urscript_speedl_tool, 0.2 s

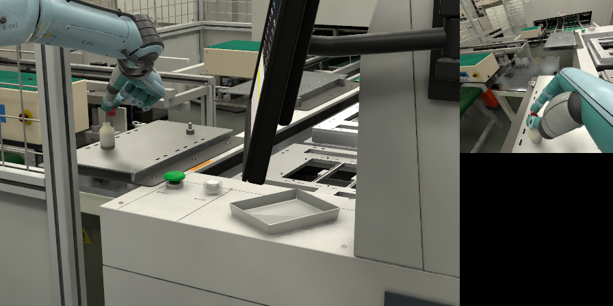R -242 328 1532, -58 72 37, 54 0 84, 0, tips 18 43 148, 19 67 149, 8 53 75, -12 51 67, -26 50 61. Camera 442, 0 27 96, 100 1 0

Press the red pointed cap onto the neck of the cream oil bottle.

speedl(in_tool([0.007, -0.015, 0.009, 0.04, 0.00, -0.05]), a=5)
rq_move(255)
set_thumb([0.000, 0.000, 0.000])
set_index([0.000, 0.000, 0.000])
set_middle([0.000, 0.000, 0.000])
set_ring([0.000, 0.000, 0.000])
set_little([0.000, 0.000, 0.000])
